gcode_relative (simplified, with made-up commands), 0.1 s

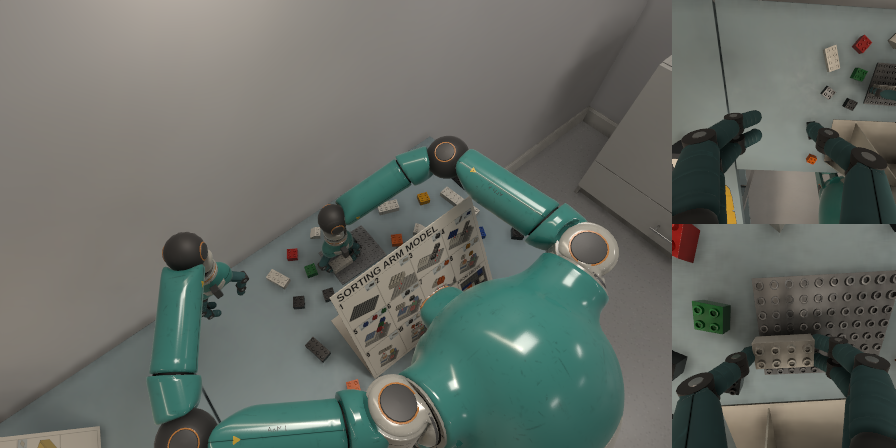R 476 62 837, 0 0 -100, -4 -100 0, 57, tips 0 -38 145, 12 37 146, -12 37 146. L 464 365 1064, 0 0 -100, -1 -100 0, 49, tips 0 34 145, 12 -32 146, -12 -32 146. Base. Camera 4 304 1932, 46 -24 -86, -59 -80 -9

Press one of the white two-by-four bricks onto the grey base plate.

T1 G91 G1 X-0.9 Y0.2 Z-1.8 A0.0 B0.0 C0.0 S42.4
T2 G91 G1 X0.0 Y0.0 Z0.0 A0.0 B0.0 C0.0 S49.6
